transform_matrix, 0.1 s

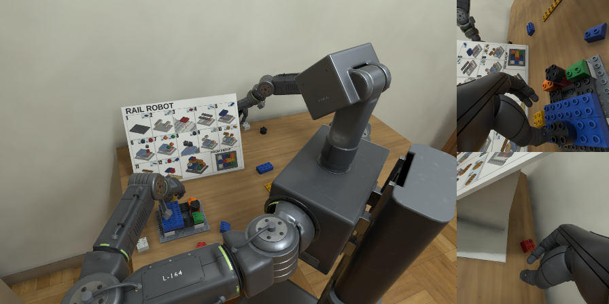R 528 -361 106, 0 0 -100, 90 43 0, 4, tips 13 27 105, 13 51 105, 6 36 62, -8 34 55, -18 33 50. L 443 128 103, 31 -2 -95, 6 100 0, 41, tips 13 -13 104, 20 -66 105, 6 -67 106, -9 -34 55, -18 -32 50. Base. Camera -18 502 789, 43 -63 -64, -80 -59 4
right matrix: -0.426 0.905 -0.004 0.528 0.905 0.426 0.002 -0.361 0.003 -0.003 -1.000 0.106; gripper: 0.004; thumb: 0.013 0.027 0.105; index: 0.013 0.051 0.105; middle: 0.006 0.036 0.062; ring: -0.008 0.034 0.055; little: -0.018 0.033 0.050
left matrix: -0.948 0.061 0.312 0.443 0.058 0.998 -0.019 0.128 -0.313 0.000 -0.950 0.103; gripper: 0.041; thumb: 0.013 -0.013 0.104; index: 0.020 -0.066 0.105; middle: 0.006 -0.067 0.106; ring: -0.009 -0.034 0.055; little: -0.018 -0.032 0.050
base: 0.000 0.000 0.000

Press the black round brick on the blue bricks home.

right matrix: -0.426 0.905 -0.004 0.528 0.905 0.426 0.001 -0.361 0.003 -0.003 -1.000 0.106; index: 0.012 0.051 0.105; middle: 0.005 0.036 0.062; ring: -0.008 0.033 0.056
left matrix: -0.975 0.061 0.212 0.445 0.059 0.998 -0.014 0.128 -0.212 -0.001 -0.977 0.091; thumb: 0.013 -0.013 0.105; index: 0.020 -0.067 0.105; little: -0.017 -0.032 0.050
